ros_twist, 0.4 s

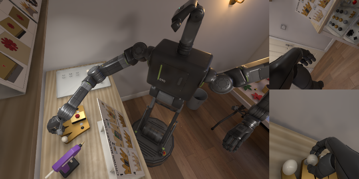R 554 -464 63, 1 0 -100, 58 -81 0, 27, tips 15 26 124, 24 67 125, 6 68 125, -10 41 58, -22 41 52. L 113 435 162, 36 27 -89, -77 63 -11, 60, tips 15 -9 124, 21 -84 125, 4 -84 125, -12 -85 122, -27 -84 111. Base. Camera 632 90 896, -58 -31 -75, -53 85 5

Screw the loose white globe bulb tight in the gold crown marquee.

right_twist: {linear: {x: -0.003, y: 0.002, z: 0.001}, angular: {x: 0.00, y: 0.00, z: -1.74}}
right_gripper: {position: 0.012}
right_thumb: {thumb_x: 0.004, thumb_y: 0.000, thumb_z: 0.001}
right_index: {index_x: 0.000, index_y: 0.000, index_z: 0.000}
right_middle: {middle_x: 0.000, middle_y: 0.000, middle_z: 0.000}
right_ring: {ring_x: -0.002, ring_y: 0.002, ring_z: -0.002}
right_little: {little_x: -0.001, little_y: 0.002, little_z: -0.002}
left_twist: {linear: {x: 0.001, y: 0.000, z: 0.000}, angular: {x: 0.00, y: 0.00, z: 0.00}}
left_gripper: {position: 0.060}
left_thumb: {thumb_x: 0.000, thumb_y: 0.000, thumb_z: 0.000}
left_index: {index_x: 0.000, index_y: 0.000, index_z: 0.000}
left_middle: {middle_x: 0.000, middle_y: 0.000, middle_z: 0.000}
left_ring: {ring_x: 0.000, ring_y: 0.000, ring_z: 0.000}
left_little: {little_x: 0.000, little_y: 0.000, little_z: 0.000}
cmd_vel: {linear: {x: 0.000, y: 0.000}, angular: {z: 0.000}}
